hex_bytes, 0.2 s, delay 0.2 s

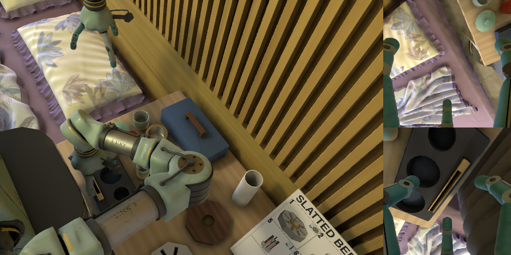R -173 882 417, 0 100 0, -83 0 -56, 91, tips 0 -54 147, 46 27 147, -47 27 147. L -193 718 778, 0 100 0, 57 0 -82, 142, tips 0 82 147, 71 -41 147, -71 -41 147. Camera 1741, 11 82 57, 99 -13 0

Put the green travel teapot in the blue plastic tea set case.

8B47177FF7FF8017795A1800800800800800800800800800800800800800800800000800800800800800800800800800
